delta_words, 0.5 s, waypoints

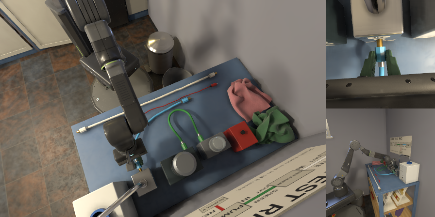R -101 733 48, 18 91 -37, -90 0 -43, 20. Base. Camera 785, 0 93 37, 100 0 0

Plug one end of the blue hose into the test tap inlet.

R right 9 up 1 near 18 tipaway 0 close 20 B500500500
